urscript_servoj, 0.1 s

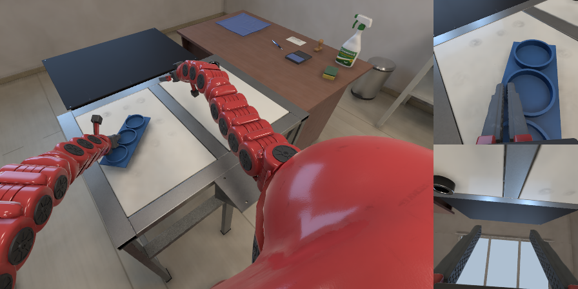R joints 49 27 -18 4 14 -13 -23, 891 -392 156, 87 0 -50, 0 100 0, 80. L joints 22 35 -29 -11 62 -2 132, 811 -82 52, 68 -39 -62, -50 -86 -1, 5. Torso joints 594. Camera 146 -49 664, 50 -40 -77, -62 -78 0
servoj([0.8529, 0.4657, -0.3110, 0.0672, 0.2425, -0.2301, -0.3961]) # right
rq_move(0) # right
servoj([0.3837, 0.6173, -0.5089, -0.1948, 1.0800, -0.0277, 2.2995]) # left
rq_move(238) # left
set_torso([0.594])

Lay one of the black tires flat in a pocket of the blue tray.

servoj([0.8538, 0.4653, -0.3115, 0.0677, 0.2413, -0.2304, -0.3957]) # right
servoj([0.4063, 0.6194, -0.5221, -0.1917, 1.0901, -0.0303, 2.3071]) # left
rq_move(255) # left
